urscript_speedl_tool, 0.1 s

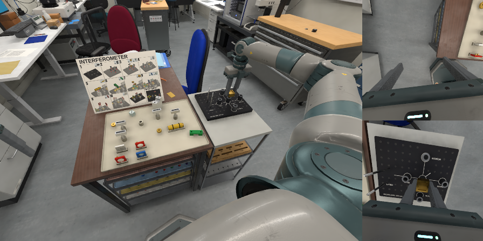R 293 510 681, 0 100 0, 97 0 26, 36. L -541 401 191, 0 100 0, 87 0 50, 128. Camera 1338, 0 74 67, 100 0 0

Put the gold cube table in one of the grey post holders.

speedl(in_tool([-0.003, 0.000, 0.019, 0.00, 0.00, 0.00]), a=5) # right
rq_move(204) # right
speedl(in_tool([0.000, 0.000, 0.000, 0.00, 0.00, 0.00]), a=5) # left
rq_move(0) # left
